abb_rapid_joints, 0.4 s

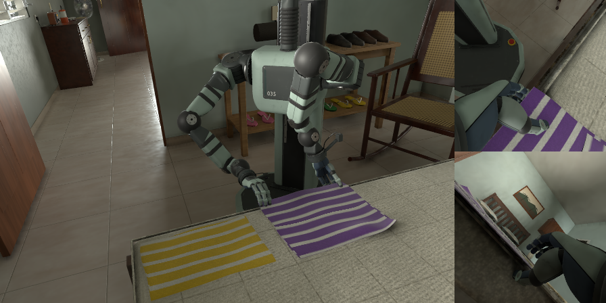R joints 64 20 44 97 -68 24 -122, 454 65 4, 55 57 -61, 44 43 79, 47, tips 13 11 104, 18 70 105, 3 72 105, -11 70 102. L joints 116 -9 25 139 41 5 -107, 262 251 3, 40 71 -58, 63 24 74, 48, tips 13 -8 105, 18 -70 105, 4 -69 106, -10 -69 102. Torso joints 442. Camera 1214 375 636, -77 -44 -47, -47 88 -7
T_ROB_R: MoveAbsJ [63.6,19.7,43.6,96.5,-67.9,23.6,-122.1], vmax, fine, tool0;
T_ROB_R: g_MoveTo 47.1;
T_ROB_R: Set_thumb [12.9,11.0,104.0];
T_ROB_R: Set_index [17.6,69.6,105.1];
T_ROB_R: Set_middle [3.2,71.7,105.0];
T_ROB_R: Set_ring [-10.8,70.3,102.4];
T_ROB_L: MoveAbsJ [116.4,-8.6,25.3,139.1,40.9,5.3,-106.7], vmax, fine, tool0;
T_ROB_L: g_MoveTo 48.0;
T_ROB_L: Set_thumb [12.8,-8.5,105.0];
T_ROB_L: Set_index [17.6,-69.6,105.5];
T_ROB_L: Set_middle [3.6,-68.5,105.5];
T_ROB_L: Set_ring [-10.4,-69.2,102.4];
Set_torso [442.1];

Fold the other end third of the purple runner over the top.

T_ROB_R: MoveAbsJ [64.3,20.3,43.3,98.2,-68.3,23.9,-123.0], vmax, fine, tool0;
T_ROB_R: g_MoveTo 34.5;
T_ROB_R: Set_thumb [12.8,16.6,104.0];
T_ROB_R: Set_index [17.6,61.3,105.1];
T_ROB_R: Set_middle [3.2,63.5,105.0];
T_ROB_R: Set_ring [-10.8,63.1,102.4];
T_ROB_L: MoveAbsJ [117.5,-8.7,26.2,140.5,41.0,5.0,-105.6], vmax, fine, tool0;
T_ROB_L: g_MoveTo 36.0;
T_ROB_L: Set_thumb [12.8,-13.1,105.0];
T_ROB_L: Set_index [17.6,-61.7,105.4];
T_ROB_L: Set_middle [3.6,-60.8,105.5];
T_ROB_L: Set_ring [-10.4,-61.4,102.4];
